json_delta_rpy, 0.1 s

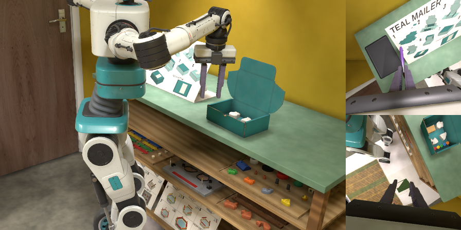R 345 -306 260, 0 9 -100, 100 1 0, 43. L 131 605 243, 20 11 -97, 27 -96 -5, 8. Base. Camera 85 -1538 722, 10 91 -40, 99 -9 4

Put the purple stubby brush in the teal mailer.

{"left": {"position": {"x": 16.4, "y": -22.8, "z": 4.2}, "rotation": {"roll": -0.9, "pitch": 2.2, "yaw": -2.6}, "grip": 0.04}}
